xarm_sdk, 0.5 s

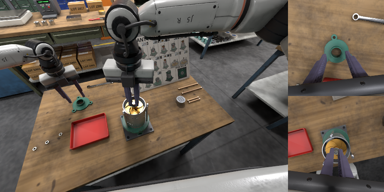R 392 0 183, 0 0 -100, -17 -99 0, 12. L 549 302 63, 0 0 -100, 49 -87 0, 56. Base. Head -7 50. Camera 146 -9 512, 63 -8 -77, -12 -99 0
right.set_servo_cartesian([391.6, -0.5, 182.8, 179.9, 0.2, -9.6])
right.set_gripper_position(83)
left.set_servo_cartesian([549.3, 301.8, 62.9, -179.9, 0.0, 29.1])
left.set_gripper_position(374)
base.move(0.0, 0.0, 0.0)
head.move(-7.0, 50.4)

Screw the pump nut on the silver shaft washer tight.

right.set_servo_cartesian([392.7, -0.5, 182.7, 180.0, 0.2, -70.7])
right.set_gripper_position(63)
left.set_servo_cartesian([549.6, 301.6, 62.9, -180.0, 0.0, 29.0])
